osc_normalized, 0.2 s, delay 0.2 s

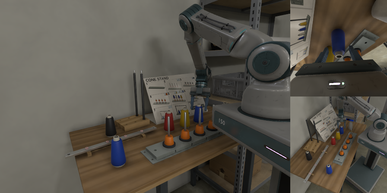R 60 -424 90, 26 30 -92, -75 66 0, 68. Base. Camera 534 409 392, -18 -96 -23, -98 20 -5

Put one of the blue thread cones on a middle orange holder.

[0.000, 0.000, 0.000, 0.000, 0.000, 0.000, -0.24, 0.000, 0.000, 0.000]
